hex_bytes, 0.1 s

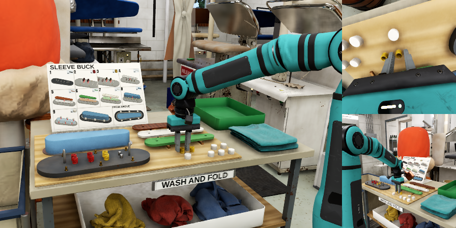R 60 459 1113, 0 100 0, -93 0 -37, 26. Base. Camera 490, 1 29 96, 100 -4 0

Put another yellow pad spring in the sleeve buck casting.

800800800800800800E66800800800
